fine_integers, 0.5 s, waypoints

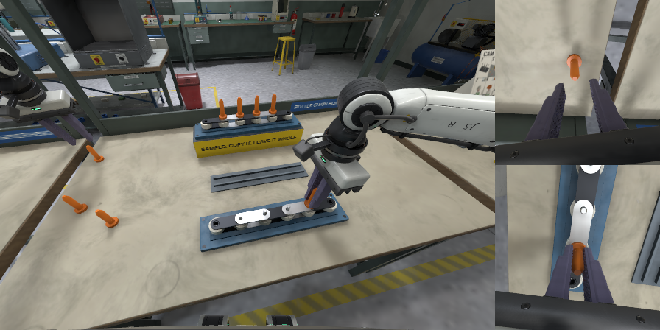R 382 -169 79, 0 0 -100, 98 20 0, 15. L 609 580 101, 23 11 -97, -43 90 0, 38. Base. Camera 150 0 452, 69 0 -72, 0 -100 0
38235,-16863,7938,-19797,-24373,-5,1517,60945,57964,10143,-6434,28141,851,3830,0,0,0

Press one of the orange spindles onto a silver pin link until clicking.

38202,-16863,7109,-19789,-24364,8,625,60969,57962,10131,-6434,28140,850,3830,-1,4,2
